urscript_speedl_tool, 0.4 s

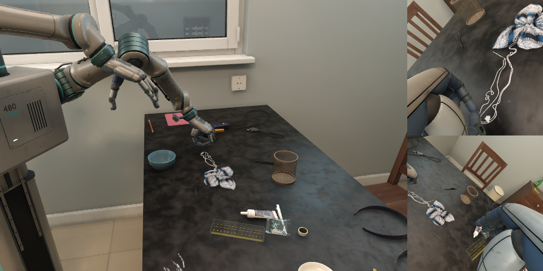R -194 253 759, 0 100 0, 98 0 21, 93, tips 15 -10 122, 21 103 119, 4 105 123, -13 105 119, -28 101 98. L -13 566 1098, -5 100 0, -97 -5 25, 0, tips 17 -41 103, 20 -52 102, 7 -33 74, -8 -29 67, -17 -31 59. Camera 596, -1 42 91, 100 2 0

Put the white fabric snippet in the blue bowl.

speedl(in_tool([0.000, 0.000, 0.000, 0.00, 0.00, 0.00]), a=5) # right
rq_move(0) # right
set_thumb([0.000, 0.000, 0.000]) # right
set_index([0.000, 0.000, 0.000]) # right
set_middle([0.000, 0.000, 0.000]) # right
set_ring([0.000, 0.000, 0.000]) # right
set_little([0.000, 0.000, 0.000]) # right
speedl(in_tool([0.001, 0.001, 0.001, 0.09, 0.01, -0.01]), a=5) # left
rq_move(255) # left
set_thumb([0.000, 0.012, 0.004]) # left
set_index([-0.002, -0.015, 0.007]) # left
set_middle([0.000, -0.003, 0.013]) # left
set_ring([-0.001, -0.004, 0.013]) # left
set_little([-0.002, -0.003, 0.013]) # left
